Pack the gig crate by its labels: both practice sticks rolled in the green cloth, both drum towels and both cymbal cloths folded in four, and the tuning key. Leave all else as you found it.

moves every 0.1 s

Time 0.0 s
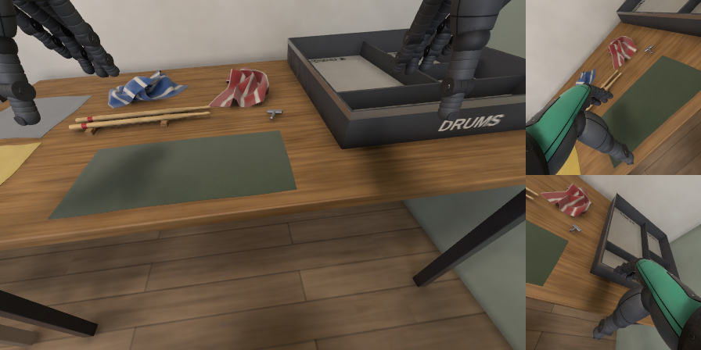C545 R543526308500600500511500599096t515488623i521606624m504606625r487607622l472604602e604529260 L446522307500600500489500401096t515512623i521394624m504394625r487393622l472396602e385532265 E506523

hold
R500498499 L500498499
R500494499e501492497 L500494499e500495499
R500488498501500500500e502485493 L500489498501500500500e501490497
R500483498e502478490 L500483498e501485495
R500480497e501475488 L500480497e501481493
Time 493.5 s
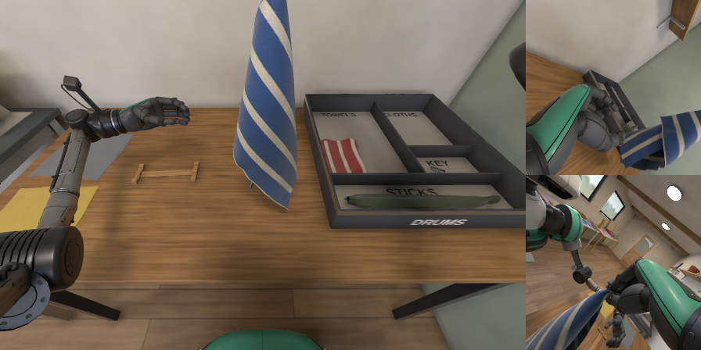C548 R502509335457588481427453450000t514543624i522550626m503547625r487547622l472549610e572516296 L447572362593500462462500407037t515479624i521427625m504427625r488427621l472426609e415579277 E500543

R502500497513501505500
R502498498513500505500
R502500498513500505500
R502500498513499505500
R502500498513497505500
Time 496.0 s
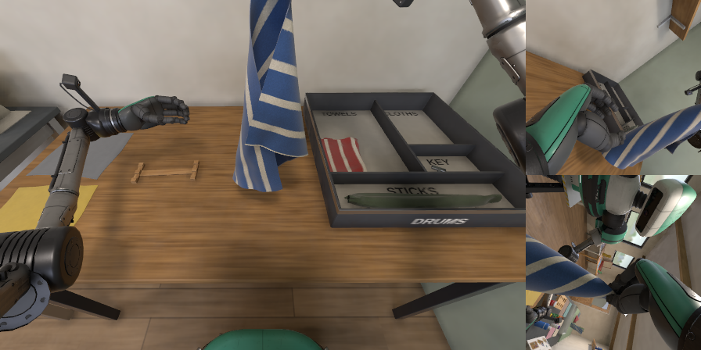C548 R503508337407534510488496401000t514544624i523550626m503547625r487547622l472549610e580534296 L447571362593500462462500407037t515479624i521427625m504427625r488427621l472426609e415580277 E500543

R501502503503489511500
R500502503502488511500e485500504
R500500502501489510500
R500499501501493506500
R500500500
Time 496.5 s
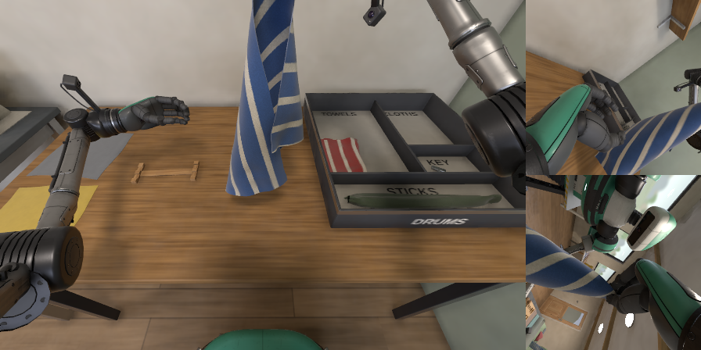C548 R504509338402518494506499400000t514544624i523550626m503548625r487547622l472549610e573535298 L447571362593500462462500407037t515479624i521427625m504427625r488427621l472426609e415580277 E500543

hold
hold
hold
hold
hold
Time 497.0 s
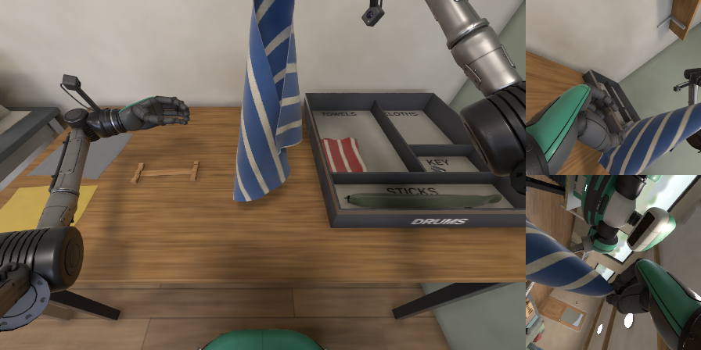C548 R504509338402518493507500400000t514544624i523550626m503548625r487547622l472549610e573535298 L447571362593500462462500407037t515479624i521427625m504427625r488427621l472426609e415580277 E500543

hold
hold
hold
hold
hold
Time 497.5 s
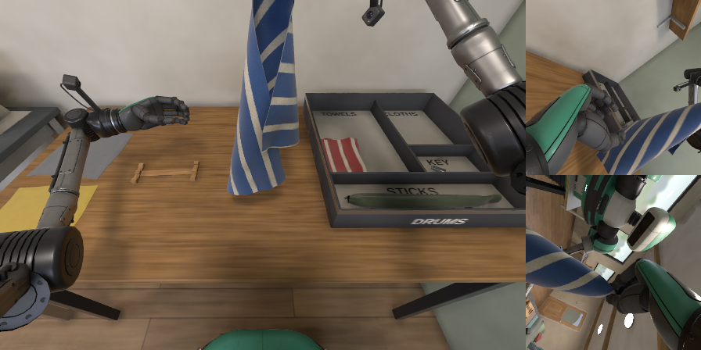C548 R504509338402518493507500400000t514544624i523550626m503548625r487547622l472549610e573535298 L447571362593500462462500407037t515479624i521427625m504427625r488427621l472426609e415580277 E500543

hold
hold
hold
hold
hold
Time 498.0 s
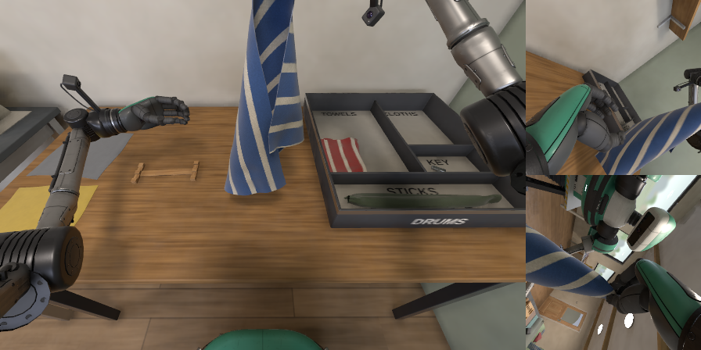C548 R504509338402518493507500400000t514544624i523550626m503548625r487547622l472549610e573535298 L447571362593500462462500407037t515479624i521427625m504427625r488427621l472426609e415580277 E500543

hold
hold
hold
hold
hold
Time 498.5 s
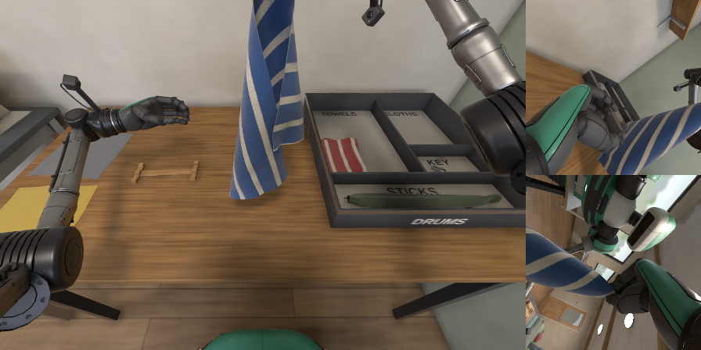C548 R504509338402518493507500400000t514544624i523550626m503548625r487547622l472549610e573535298 L447571362593500462462500407037t515479624i521427625m504427625r488427621l472426609e415580277 E500543

hold
hold
hold
hold
hold
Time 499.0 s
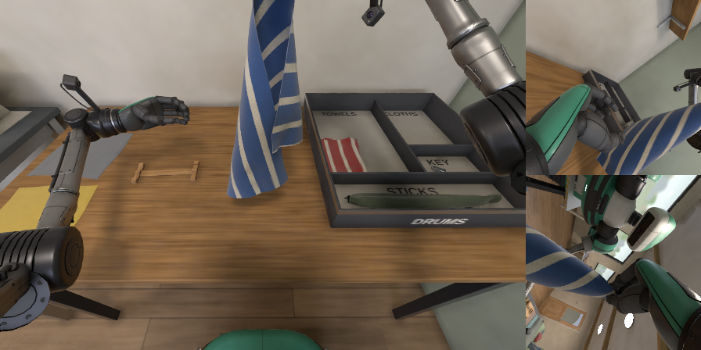C548 R504509338402518493507500400000t514544624i523550626m503548625r487547622l472549610e573535298 L447571362593500462462500407037t515479624i521427625m504427625r488427621l472426609e415580277 E500543

hold
hold
hold
hold
hold
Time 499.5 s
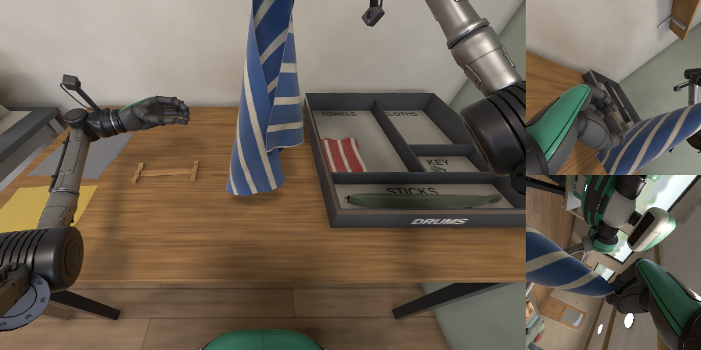C548 R504509338402518493507500400000t514544624i523550626m503548625r487547622l472549610e573535298 L447571362593500462462500407037t515479624i521427625m504427625r488427621l472426609e415580277 E500543

hold
hold
hold
hold
hold
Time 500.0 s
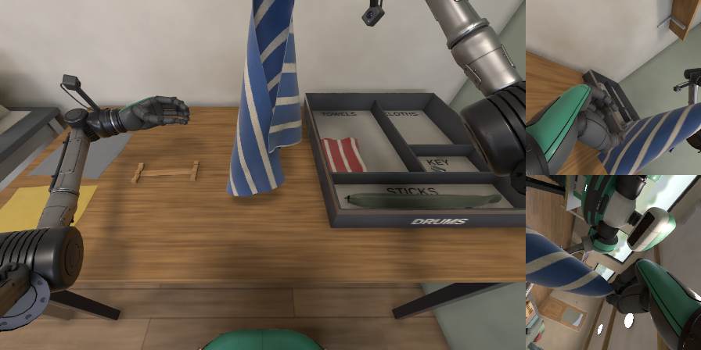C548 R504509338402518493507500400000t514544624i523550626m503548625r487547622l472549610e573535298 L447571362593500462462500407037t515479624i521427625m504427625r488427621l472426609e415580277 E500543

hold
hold
hold
hold
hold
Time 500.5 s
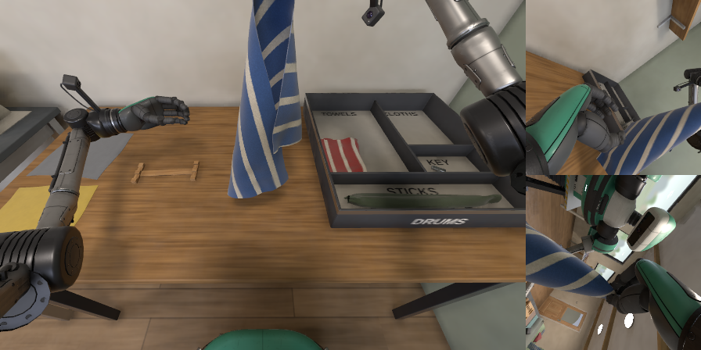C548 R504509338402518493507500400000t514544624i523550626m503548625r487547622l472549610e573535298 L447571362593500462462500407037t515479624i521427625m504427625r488427621l472426609e415580277 E500543

hold
hold
hold
hold
hold
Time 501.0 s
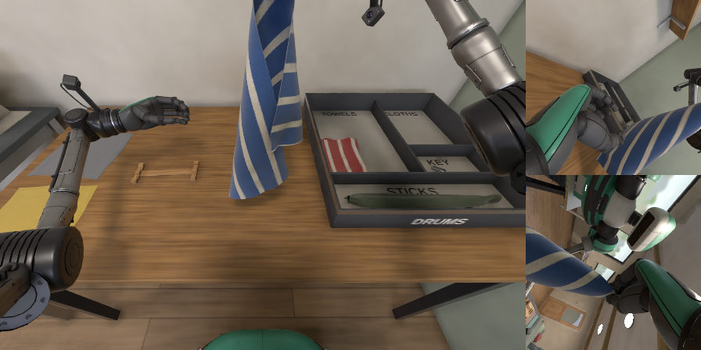C548 R504509338402518493507500400000t514544624i523550626m503548625r487547622l472549610e573535298 L447571362593500462462500407037t515479624i521427625m504427625r488427621l472426609e415580277 E500543

hold
hold
hold
hold
hold
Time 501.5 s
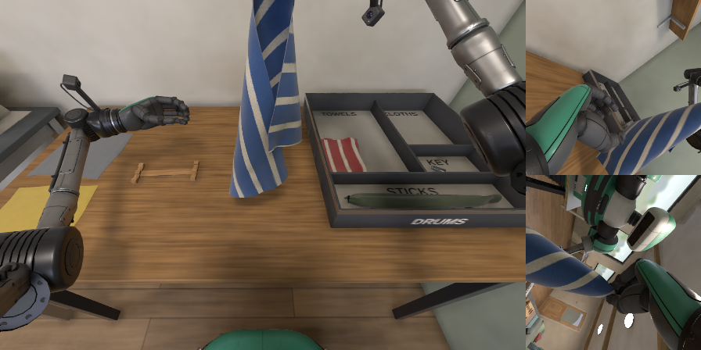C548 R504509338402518493507500400000t514544624i523550626m503548625r487547622l472549610e573535298 L447571362593500462462500407037t515479624i521427625m504427625r488427621l472426609e415580277 E500543

hold
hold
hold
hold
hold
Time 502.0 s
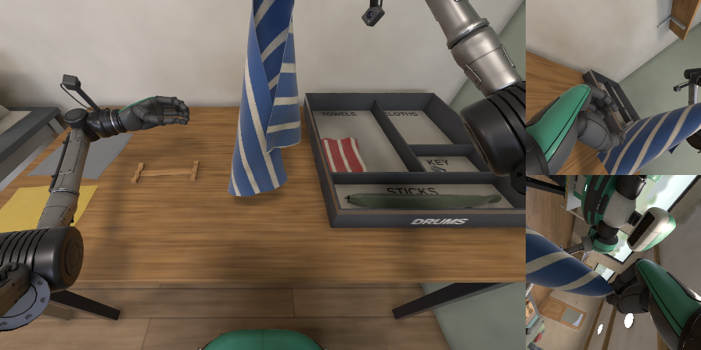C548 R504509338402518493507500400000t514544624i523550626m503548625r487547622l472549610e573535298 L447571362593500462462500407037t515479624i521427625m504427625r488427621l472426609e415580277 E500543

hold
hold
hold
hold
hold
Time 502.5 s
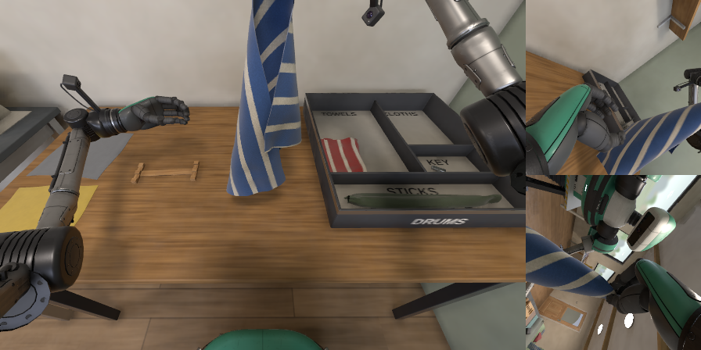C548 R504509338402518493507500400000t514544624i523550626m503548625r487547622l472549610e573535298 L447571362593500462462500407037t515479624i521427625m504427625r488427621l472426609e415580277 E500543

hold
hold
hold
hold
hold
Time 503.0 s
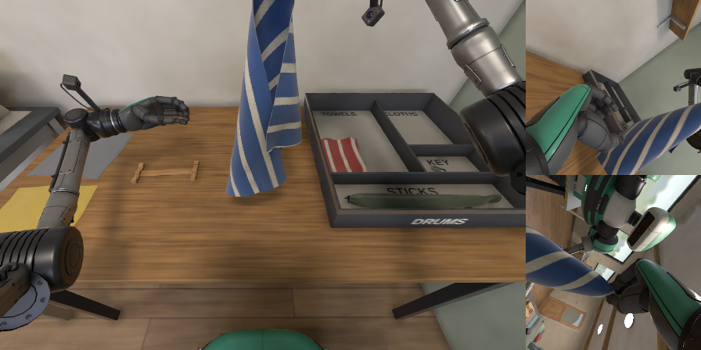C548 R504509338402518493507500400000t514544624i523550626m503548625r487547622l472549610e573535298 L447571362593500462462500407037t515479624i521427625m504427625r488427621l472426609e415580277 E500543

hold
hold
hold
hold
hold
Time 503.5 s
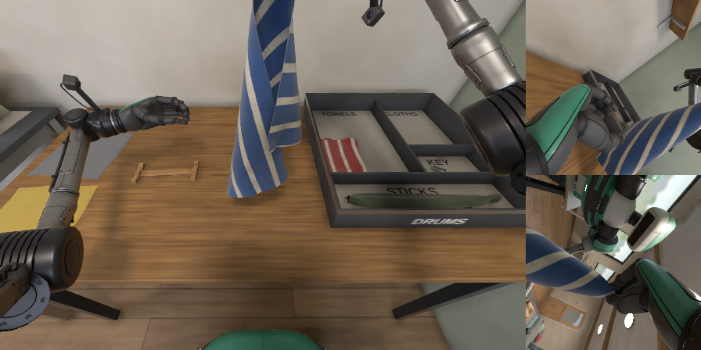C548 R504509338402518493507500400000t514544624i523550626m503548625r487547622l472549610e573535298 L447571362593500462462500407037t515479624i521427625m504427625r488427621l472426609e415580277 E500543

hold
hold
hold
hold
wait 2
R498500503500503500500 L501499498499497501500t500499500r500503500l500503500
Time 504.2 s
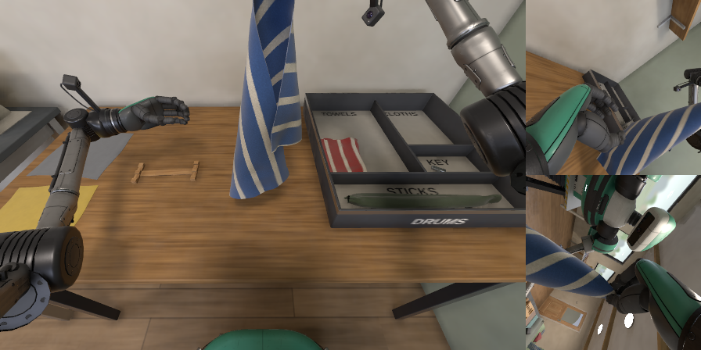C548 R504509338402518494506500400000t514544624i523550626m503548625r487547622l472549610e573535298 L447571362593500463463500407037t515479624i521427625m504427625r488427621l472426609e415580277 E500543

R496500508500507500500 L502497495498495501500t501493499i500503499m500502499
R495500510500509500500 L502497493497493501500t500498500i500502500m500502500r500501500
R495499510501510501500 L503496493497493501500t500497500m500501500r500501500
R495499510501510501500 L503497493496493501500t501490498i500505499m500503499
R495499511500510500500 L503496494496493501500t500501500i500500501m501500500
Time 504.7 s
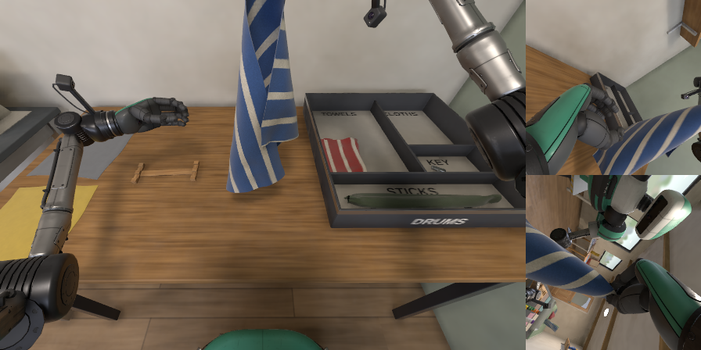C548 R501509343402517509491500400000t514544624i523551626m503548625r487547622l472549610e575536297 L448570359597500474474494404024t516470623i521432625m504430624r488430621l472428609e414586269 E500543

R495499511500509500500 L502496494497493501500t500495499i500503500m500502500
R495500510500509500500 L503496494497494500500t499505502i500499501m500500501
R495500510500510500500 L503497494497494500500t499504501
R495500511500510500500 L503497494497493500500
R495499511500510500500 L503496493497493501500t500502500
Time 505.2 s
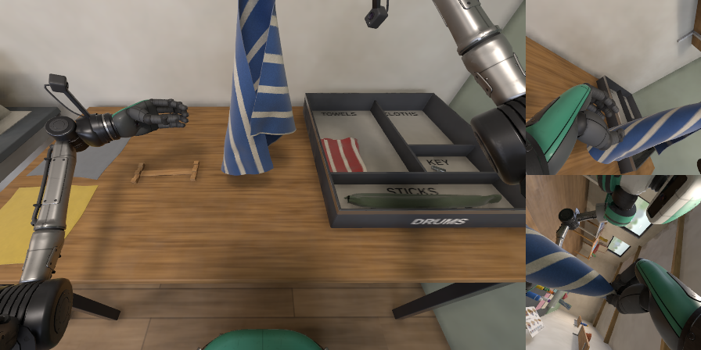C548 R498509350405518525475500403000t514544624i523551626m503548625r487547622l472549610e577537296 L450568357599500486486488402030t515475624i521431626m504430625r488430621l472428609e413591261 E500543

R495499511500510500500 L503495493496493501500
R494499511500510500500 L503495493496494500500
R494499511501510501500e506499498 L503496493497494500500
R494499510501509501500 L503497493497493500500
R495499509500509500500 L503497493497493500500
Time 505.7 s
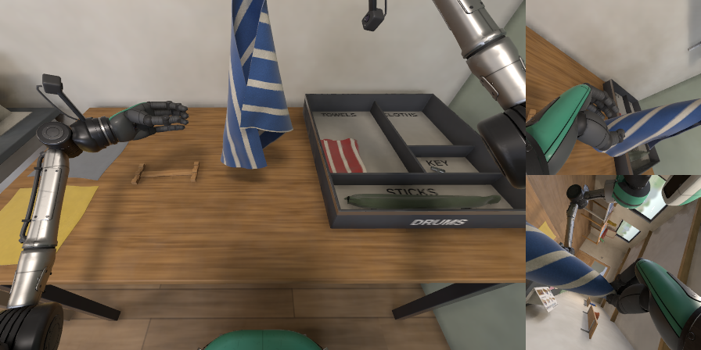C548 R496509356410517540459500409000t514544624i523551626m503548625r487547622l472549610e579538296 L451567354600501497498482402030t515476624i521431626m504430625r488430621l472428609e411594254 E500543

R495501509500510500500 L503498493496493500500
R495500510500510500500 L503496494497494500500e494503486
R494500511500510500500 L503496494497494500500
R494500511500510500500 L503497494497493499500
R493500511500510500500 L502496493497493499500
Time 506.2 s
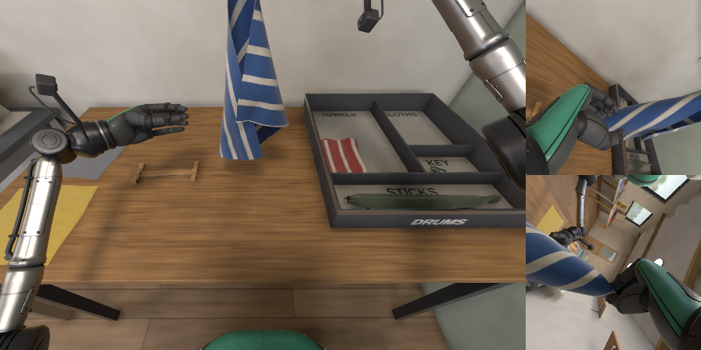C548 R493509361417518554445500416000t514545624i523551626m503548625r487547622l472549610e581538295 L453565352600501508508477403030t515476624i521431626m504430625r488430621l472428609e409596247 E500543

R495500511500509500500 L503496493497494499500
R497499507 L502497496498496500500
L501499499
hold
R500500500500501500500
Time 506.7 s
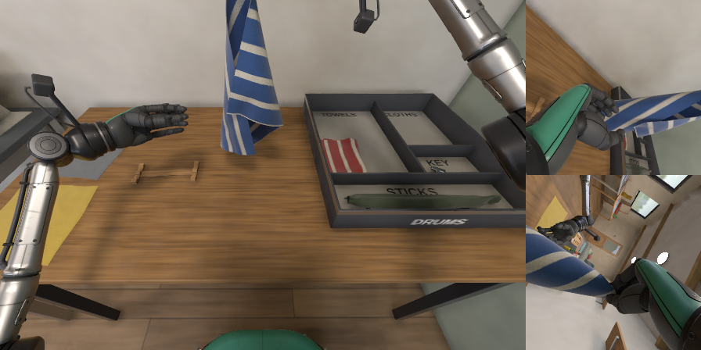C548 R492509365422518560439500421000t514545624i523552626m503548625r487547622l472549610e581538295 L453564351599500514514474404030t515476624i521431626m504430625r488430621l472428609e409596243 E500543

hold
R500499499
hold
hold
hold
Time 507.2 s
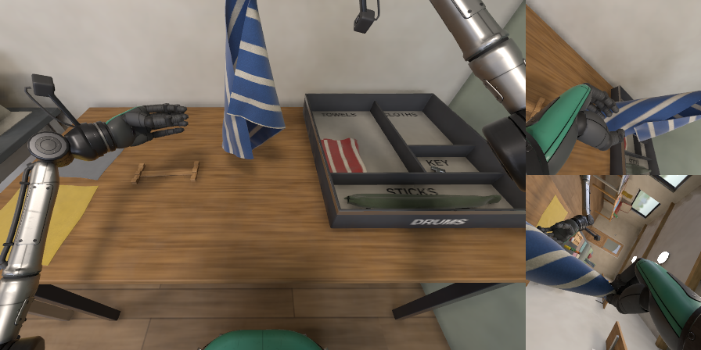C548 R492509365423518561438500421000t514545624i523552626m503548625r487547622l472549610e581538295 L453564351599500514514474404030t515476624i521431626m504430625r488430621l472428609e409597243 E500543

hold
hold
hold
hold
hold
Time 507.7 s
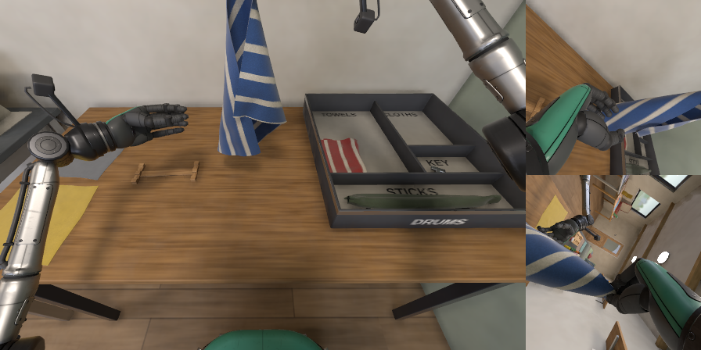C548 R492509365423518561438500421000t514545624i523552626m503548625r487547622l472549610e581538295 L453564351599500514514474404030t515476624i521431626m504430625r488430621l472428609e409597244 E500543

hold
hold
hold
hold
hold
